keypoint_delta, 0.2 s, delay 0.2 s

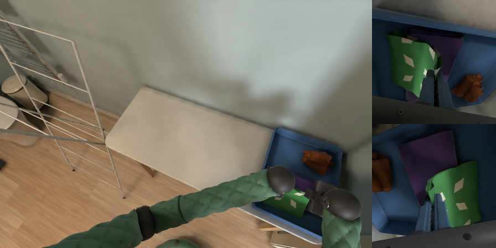R 413 836 128, 8 96 28, -41 29 -86, 4. L 315 838 175, 35 93 15, 41 -29 86, 3. Base. Camera 953, -7 87 49, 100 8 0

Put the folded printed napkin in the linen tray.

R516511530490507479493501487 L515512531491507480494502487 B500500500
